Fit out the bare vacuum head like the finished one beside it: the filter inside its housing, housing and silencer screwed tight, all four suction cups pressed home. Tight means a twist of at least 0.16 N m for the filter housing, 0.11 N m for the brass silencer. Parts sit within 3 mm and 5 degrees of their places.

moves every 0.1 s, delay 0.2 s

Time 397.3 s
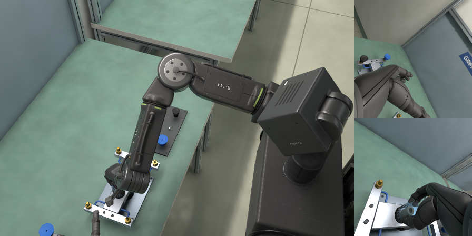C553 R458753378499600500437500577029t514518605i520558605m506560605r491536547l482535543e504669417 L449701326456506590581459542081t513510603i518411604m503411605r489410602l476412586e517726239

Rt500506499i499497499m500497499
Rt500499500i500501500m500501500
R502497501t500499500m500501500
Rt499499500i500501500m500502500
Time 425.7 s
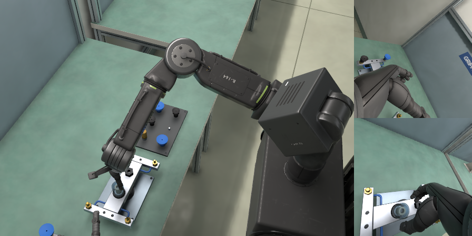C553 R460745383512597478452525584054t512506605i520573605m505573605r491534556l482533550e509659425 L449701326456506590581459542081t513510603i518411604m503411605r489410602l476412586e517726239

R521509561506458506500e544520571
R522512562505459507500e553535576
R523514562504459507500e564544575
R523516562504460508500e574549569
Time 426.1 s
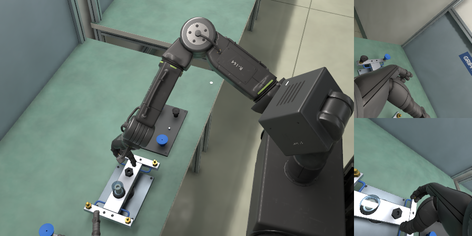C553 R466746403513599491418516554054t512506605i520573605m505573605r491534556l482533550e522662446 L449701326456506590581459542081t513510603i518411604m503411605r489410602l476412586e517726239

R523517563503460508500e579549557
R522518561503462509500e577540543
R520517558502464509500e570532530
R517516549501470507500e555521519
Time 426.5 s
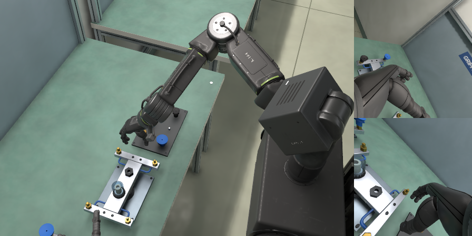C553 R472751422507600498401508514054t512506605i520573605m505573605r491534556l482533550e545677466 L449701326456506590581459542081t513510603i518411604m503411605r489410602l476412586e517726239

R513514538500476506500e539516511
R508510524500485504500
hold
hold
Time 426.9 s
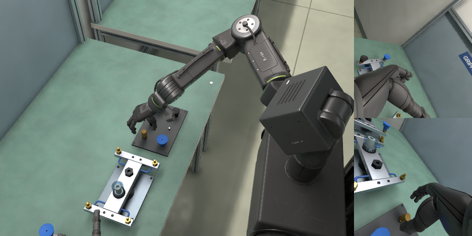C553 R476756436501600500401501485054t512506605i520573605m505573605r491534556l482533550e560683472 L449701326456506590581459542081t513510603i518411604m503411605r489410602l476412586e517725239

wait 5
R501499499
R501499498
hold
hold
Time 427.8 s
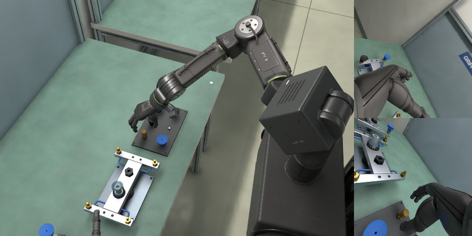C553 R476757437500600500402500482054t512506605i520573605m505573605r491534556l482533550e561683472 L449701326456506590581459543081t513510603i518411604m503411605r489410602l476412586e517725239

hold
R499504501t500501500i500497500m500497500
R498508503t500507500i500495500m500495500
R496512505t500509500i500495500m500495500
R496513505t500503500i500495500m500495500
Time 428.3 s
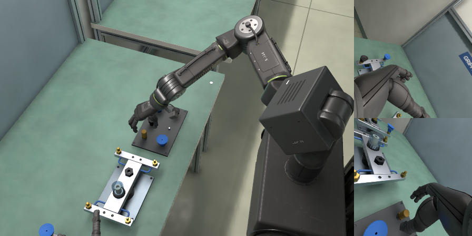C553 R476758437500600500402500482052t512507605i520571605m505571605r491534556l482533550e560684472 L449701326456506590581459543081t513510603i518411604m503411605r489410602l476412586e517725239

R497515504t500503500i500495500m500495500
R499516502t501503499i500498500m500498500
R500516501t501513498i499494499m500495499r500500498l500500498
R501515500t500501500i500499500m500499500r501500500l501500500
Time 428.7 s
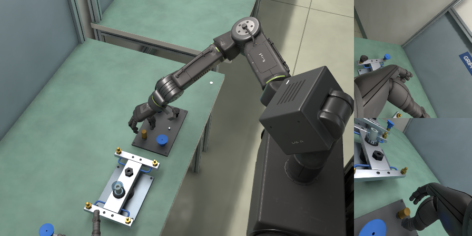C553 R474762439500600500402500482039t512513605i520565605m505564605r491534556l482533550e558685471 L449701326456506590581459543081t513510603i518411604m503411605r489410602l476412586e517725239

R501510500r500500501l500500501
Rr500500501l500500501
hold
hold
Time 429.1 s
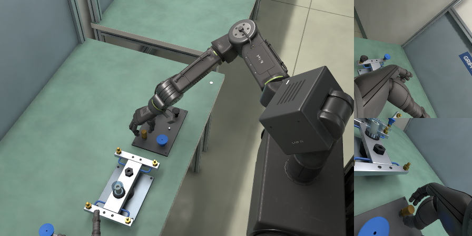C553 R474767439500600500402500482034t512516605i520563605m505563605r492534556l482533550e557687471 L449701326456506590581459543081t513510603i518411604m503411605r489410602l476412586e517725239

hold
Rt500506500i500495500m500495500
hold
Rt500506500i500494500m500495500
Rt500505500i500494500m500495500
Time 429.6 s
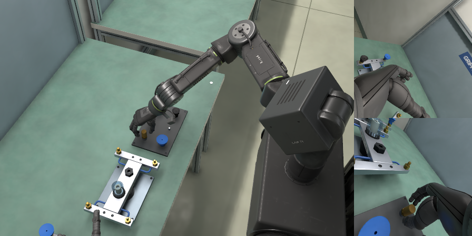C553 R474767439500600500402500482028t512519605i520560605m505559605r492534556l482533550e557687471 L449701326456506590581459543081t513510603i518411604m503411605r489410602l476412586e517725239

Rt500505500i500494500m500495500
Rt500504500i500494500m500495500
Rt500505500i500494500m500495500
Rt500503500i500494500m500495500
